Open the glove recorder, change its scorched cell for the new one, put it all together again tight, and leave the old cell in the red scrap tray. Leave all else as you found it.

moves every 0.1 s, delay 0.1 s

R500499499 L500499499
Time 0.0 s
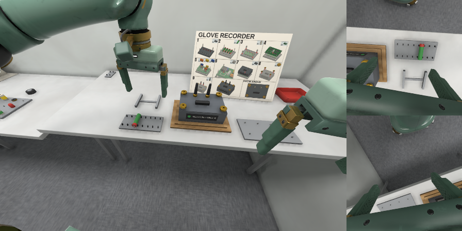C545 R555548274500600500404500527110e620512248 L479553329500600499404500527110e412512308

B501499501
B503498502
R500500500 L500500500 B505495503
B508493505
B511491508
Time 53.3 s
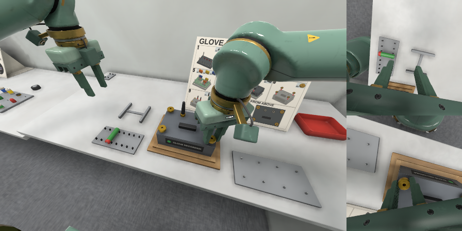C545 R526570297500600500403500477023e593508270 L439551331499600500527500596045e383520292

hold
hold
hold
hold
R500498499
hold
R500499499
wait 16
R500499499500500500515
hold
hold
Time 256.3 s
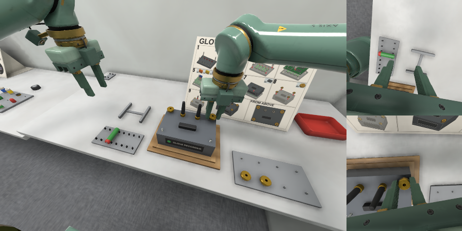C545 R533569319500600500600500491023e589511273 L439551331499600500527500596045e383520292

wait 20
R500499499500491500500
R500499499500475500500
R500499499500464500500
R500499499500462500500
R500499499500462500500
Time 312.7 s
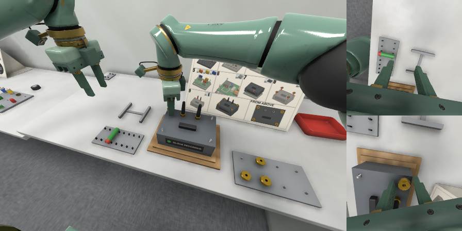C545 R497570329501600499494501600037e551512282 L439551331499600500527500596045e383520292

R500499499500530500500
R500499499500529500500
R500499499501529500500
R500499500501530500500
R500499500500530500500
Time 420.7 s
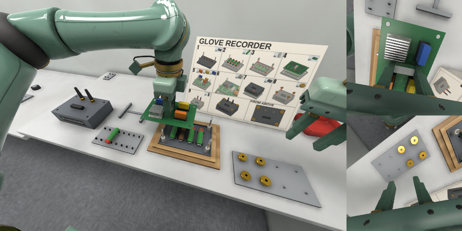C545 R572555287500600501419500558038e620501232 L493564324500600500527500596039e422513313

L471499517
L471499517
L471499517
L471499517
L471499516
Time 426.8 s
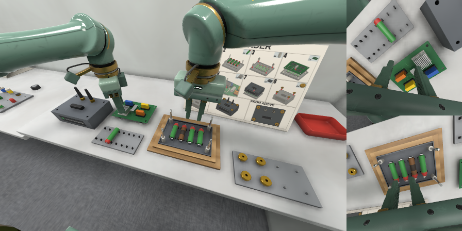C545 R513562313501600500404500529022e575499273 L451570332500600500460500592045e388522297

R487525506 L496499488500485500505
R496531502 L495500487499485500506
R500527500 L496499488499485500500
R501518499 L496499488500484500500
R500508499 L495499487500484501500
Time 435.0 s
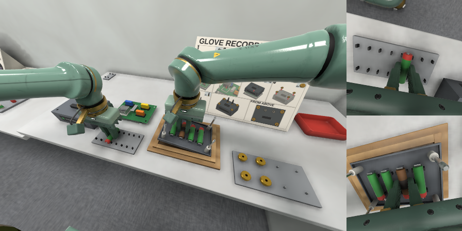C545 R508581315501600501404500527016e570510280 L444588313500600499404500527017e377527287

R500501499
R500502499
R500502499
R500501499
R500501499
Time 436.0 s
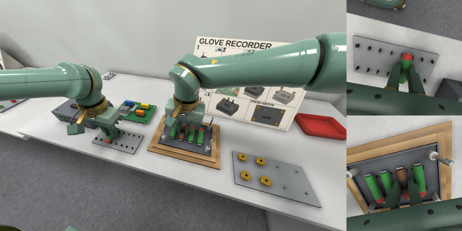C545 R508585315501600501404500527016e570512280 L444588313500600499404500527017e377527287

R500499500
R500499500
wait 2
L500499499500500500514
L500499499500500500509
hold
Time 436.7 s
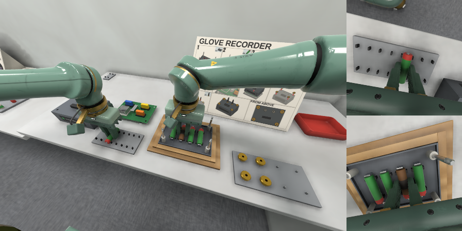C545 R508585315501600501404500527016e570512281 L444588313500600499404500527027e377527287

hold
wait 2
L500494499
L500488499
L501481500500500499500
L502477500500500498503
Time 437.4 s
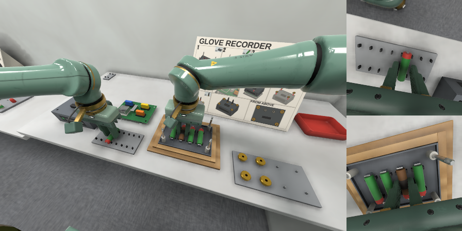C545 R508585315501600501404500527016e570512281 L444585313500600499404500528026e377526286

L507482501499500494500
L512490501497500490492
L515494501496500488500
L516496501496500486497
L517497501496500485500
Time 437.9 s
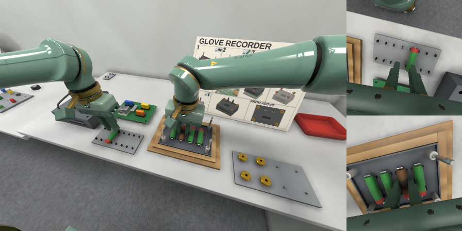C545 R508585315501600501404500527016e570512281 L450577313516599494405517527018e375527284

L516497501496500485497
L516496502496500485500
L517496501496500485497
L517496501496500485500
L516496501496500485500
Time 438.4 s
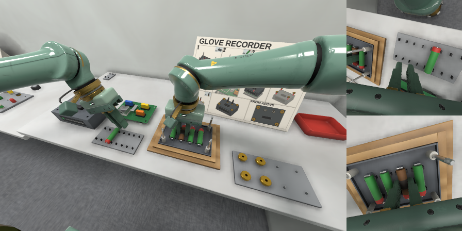C545 R508585315501600501404500527016e570512281 L459576314543589487414545525012e374530283

L516495501496500485500
L516495501496500485496
L516495501496499485500
L516495501496499485500
L515495502496500485500
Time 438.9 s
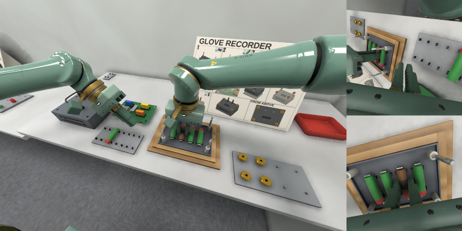C545 R508585315501600501404500527016e570512281 L468573315566572480430569520006e374533283

L515495502496500485497
L516495502497500486500
L517496501497500488500e504501506
L520500497497500492500e506499509
L523503494499499496500
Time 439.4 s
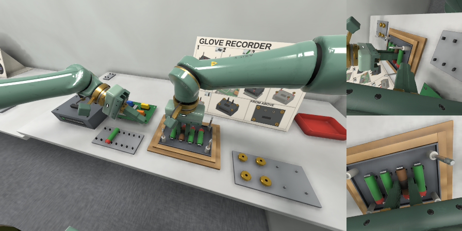C545 R508585315501600501404500527016e570512281 L478571316582552476450585514000e376535286

L525506493500500498500
L525507492
L526507492
L525506492
L519505493
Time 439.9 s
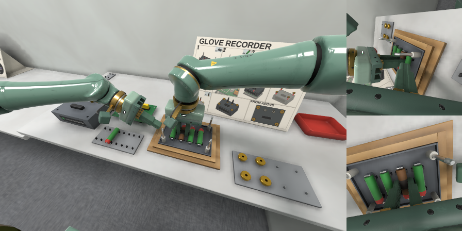C545 R508585315501600501404500527016e570512281 L492575313583550475452587514000e383535295

L512503496500499500500
L506501498
hold
hold
hold
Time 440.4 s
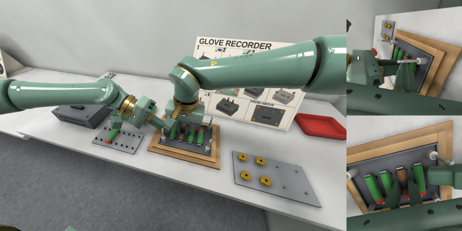C545 R508586315501600501404500527016e570512281 L497576311583550476452587514000e385535297

hold
L501500499
L502501499
L502501498
L502501498
L502502499
L503502499
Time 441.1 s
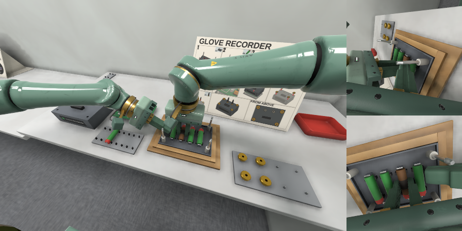C545 R508586315501600501404500527016e570512281 L497577311583550476452587514000e385536297

L503501499
L502501499
L502502499
L502502499e502497502
L502501499
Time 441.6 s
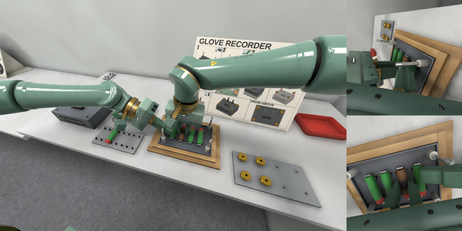C545 R508586315501600501404500527016e570512281 L499578311583550475452587514000e387536298

L502501499
L501502499
L500503499
L500502499
L500502499
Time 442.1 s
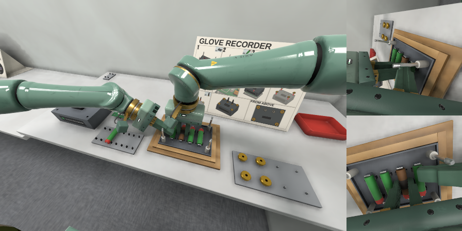C545 R508585315501600501404500527016e570512281 L499580310583550476452587514000e387536299

L500503499
L500503500
L500503500
L500504500
L500505500
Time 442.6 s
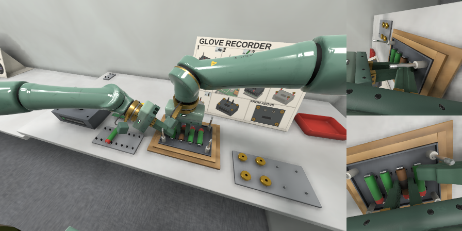C545 R508585315501600501404500527016e570512281 L500581310583549476453587514000e387537299

hold
L501505499
hold
hold
hold
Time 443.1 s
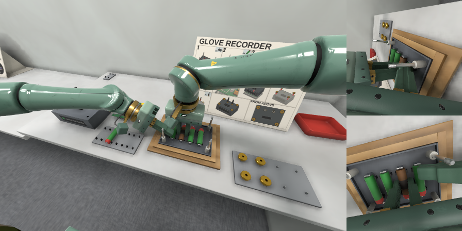C545 R508585315501600501404500527016e570513281 L499581310584549476453587514000e387537299

hold
R500498499
R500497499
R500496499
hold
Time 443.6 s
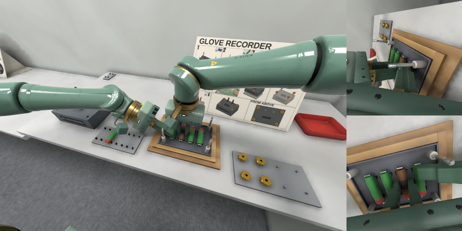C545 R508585315501600501404500527016e570512281 L499581310584549476453587514000e387537299

R500495499
R500494499
hold
R500495499
hold
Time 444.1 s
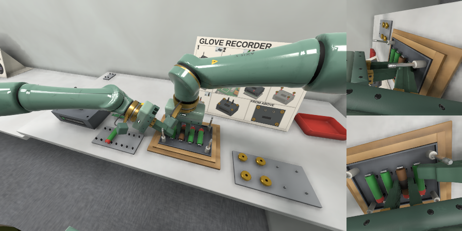C545 R508585315501600501404500527016e570512280 L499581310584549476453587514000e387537299

hold
hold
R500500500
hold
R500497500 L501501499
R500490500 L500496499
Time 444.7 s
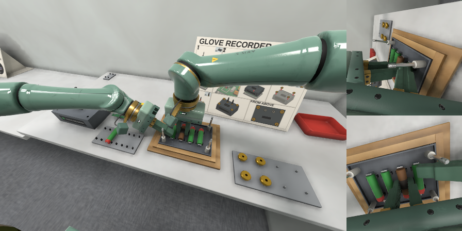C545 R508583315501600501404500527016e570511280 L499581310584549476453587514000e387537299

R500479500 L495490500
R500468499 L489484502
R501463499 L483485504
R502462499 L480489505
R509469498500502500500 L479492506
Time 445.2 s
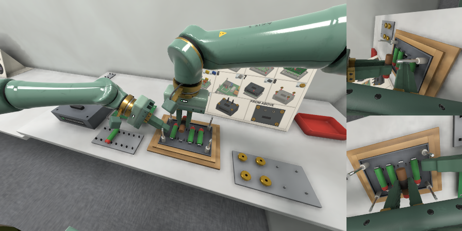C545 R508571315500600501404500527016e570504277 L495575311583550476452587514000e383535295

R520480496500504500500 L478493506
R530490495499506500500 L478493506
R536496494499507500500 L479493506
R538498493500508500500 L479494505500500501500
R539499493500508499500 L479495504501500503500
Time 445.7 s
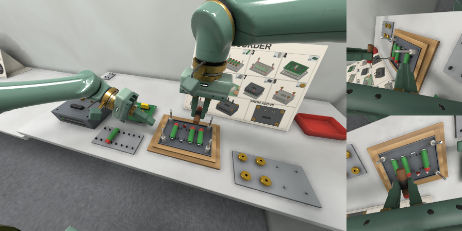C545 R520561313500600501406500535016e580499271 L482571315583550476452587514000e377536287

R539499493500508499500 L480498502502501507507
R539498493500508500500 L483502499503501512500
R539498493499508500500 L485504498504500514504e499491497
R539498494499508499500 L485504497504500515500
R538498494500508499500 L484504497504500515504
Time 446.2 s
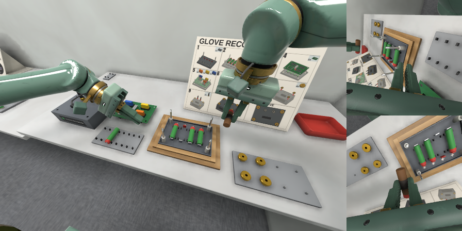C545 R542560309500600501413500549016e597499262 L472571316574563478439577517006e374534283

R539499494500508500500 L484505497504500515500
R539498493500508500500 L484504497504500515503
R539498493500508499500 L484503497504501515500
R538498493500508499500 L484503497504501515503
R538499493499508500500 L484504498504500515500
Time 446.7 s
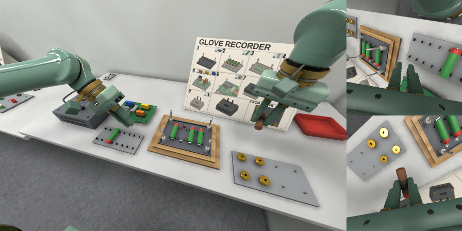C545 R564560306500600501422499562016e610501250 L463575315553583484420556523013e374531283

R538498493500507500500 L484503497504500515503
R538498493500508499500 L483502497504500515500
R538499493500508499500 L483502498505500515503
R538499495500507499500 L483502498504500515500
R538500499500507500500 L483502497504500516500
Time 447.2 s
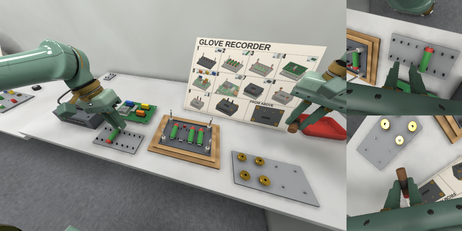C545 R587560302500600501433500574016e621505236 L453577314525597493407526526022e375528284

R537501506500506500500e504504494 L482502497504501516500e505489504
R536502511500505499500e501505501 L485504498504501513504
R535503514500504499500 L489508498503500510500
R535504516500504499500 L493514498501500507500
R535504516500504499500 L497519499
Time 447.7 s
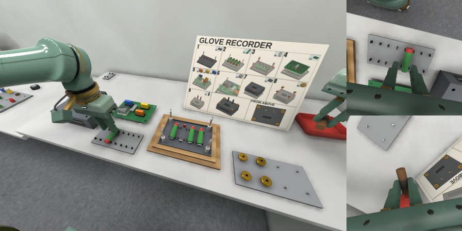C545 R607559309500600500440500580016e622505238 L444577315501600499404501527026e376523287

R535504516500504499500 L499521499
R535505517501503499500 L499517500
R535505517501503499500 L500510499
R535504517501504499500 L500504499
R534505517500504500500
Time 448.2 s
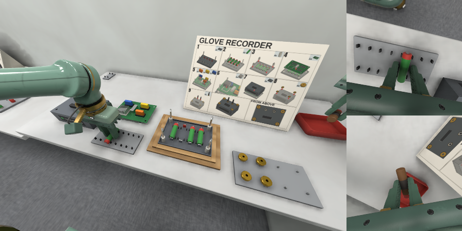C545 R625561317500600500446500584016e620507245 L443586314500600499404500527026e376526288

R533506516500503500500
R527513513501503499500
R517523509
R509526506
R503521503
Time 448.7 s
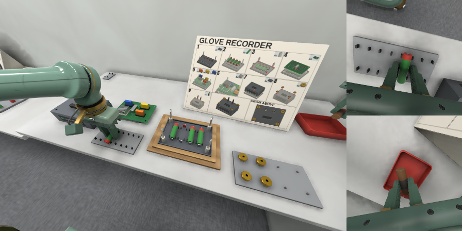C545 R641570325500600500451500587016e615516257 L443586314500600499404500527026e376526288

R500512501
hold
R499500499
hold
hold
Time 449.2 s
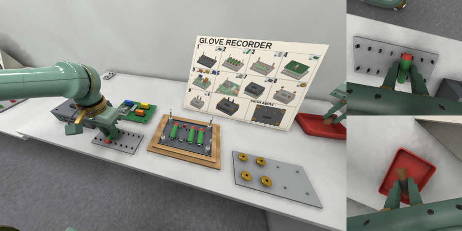C545 R641575325500600501451500587016e616518257 L443586314500600499404500527026e376526288

R500501500500501500500
R501504500500502500500
R501508500500503500500
R501511500500503500500
R500513500500503500500
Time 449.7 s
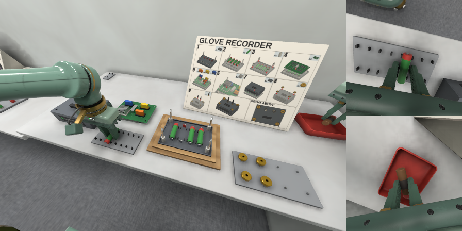C545 R642577326500600500453500588016e616519257 L443586314500600499404500527026e376526288

R500512500500504500500
R501508500500503500500
R501505500500502500500
R500502499
hold
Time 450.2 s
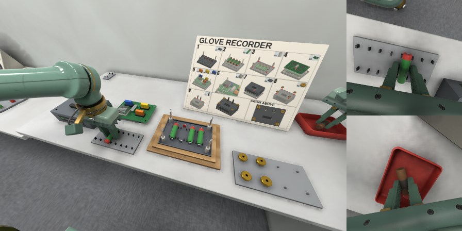C545 R642583326500600500458500591016e616522258 L443586314500600499404500527026e376526288

hold
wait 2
R500500500
R500502500
R499503500
R499503500
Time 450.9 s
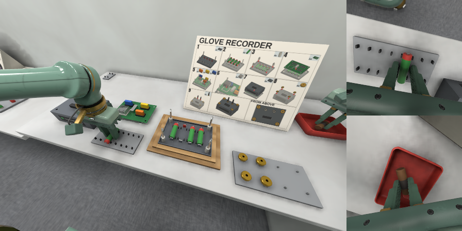C545 R642583326500600500458500591016e616523258 L443586314500600499404500527026e376526288

R500503499
R500503499
R500503499
R500503499
R500503499
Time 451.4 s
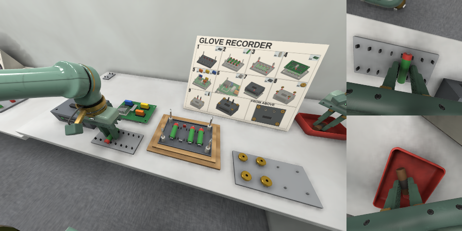C545 R642585326500600500458500591016e616523258 L443586314500600499404500527026e376526288

R500503500
R500499499
hold
R500499500
hold
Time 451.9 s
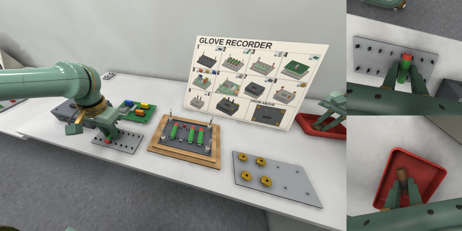C545 R642586326500600500458500591016e616524258 L443586314500600499404500527026e376526288

hold
hold
R500499499500500500515 L500499499500500500492
R500499499500500500514
L500500500500500500492
hold
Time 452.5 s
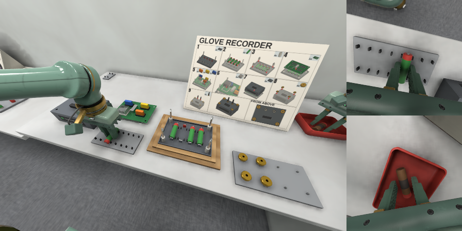C545 R642586326500600500458500591030e616524258 L443586314500600499404500527017e376526288

hold
R499500500
L500500499500500500493
hold
hold
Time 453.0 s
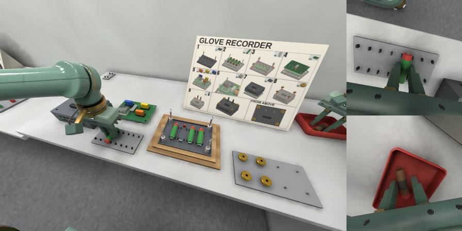C545 R642586326500600500458500591030e616524258 L443586315500600499404500527017e376526288

R500490499 L500490499
R500479499 L500480499500501500500
R500469499 L502477500500504500500
R499464499 L505480500500509500500
R495466497 L508486500500513500500
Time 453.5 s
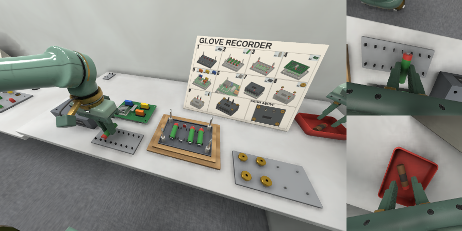C545 R642574326500600500458500591030e615518258 L445577315500600499406500534017e377523288

R490471494500501500505 L510491500500516500500
R481480488500502500500 L510493500500517500500
R472489482500502500500 L511493500500517500500
R468494479500502500500 L511494499500517499500
R467495479500502500500 L510494499500517499500
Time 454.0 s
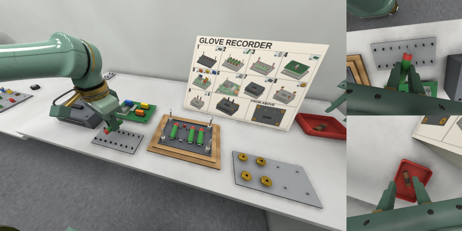C545 R630565319501600501461500592035e620510246 L450573315500600499422501562017e381520293

R467494479500503501500 L510493500500517500500
R467493479499503501505 L511493500501517500500
R468494479499502501500 L511493499501517500500
R467495480500502501500 L510493499500517500500
R466496480500502501500 L509494500500517500500
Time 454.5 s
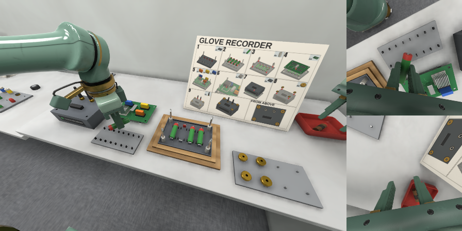C545 R614562309501600501465500594040e623508237 L456570315499600499444500583017e385518296

R466497480499502501500 L510493500500517499500
R466498480499503501500 L510493500500517499500
R467499481500503501500 L510493500500517500500
R466500481500502501503 L510493499500517500500
R465500481499502501500 L510493500500517500500
